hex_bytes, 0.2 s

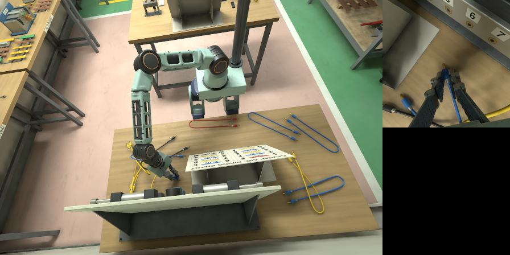R -191 940 198, 27 95 -17, -54 1 -84, 13. Base. Camera 967, -10 89 45, 99 11 0

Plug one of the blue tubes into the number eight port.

80D7FF7D77FD80080EFFF800800800
